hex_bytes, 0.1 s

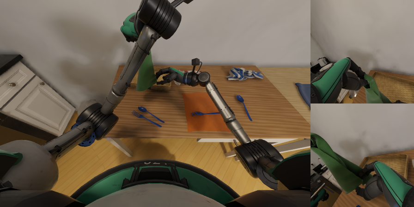R 15 374 419, -91 36 -20, -21 0 98, 31, tips 15 24 124, 23 70 125, 6 70 125, -10 40 66, -21 39 60. L -48 185 417, 0 86 50, 64 39 -66, 0, tips 16 -37 126, 23 -48 125, 8 -47 126, -10 -43 56, -22 -42 51. Base. Head 0 52. Camera 1376, 0 82 58, 100 0 0

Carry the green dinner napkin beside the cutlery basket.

80780582F800800800AEB800800800800800800800800800800800800800800800800800800800800800FFF800800800800800800800800800800800800800800800800800800800800
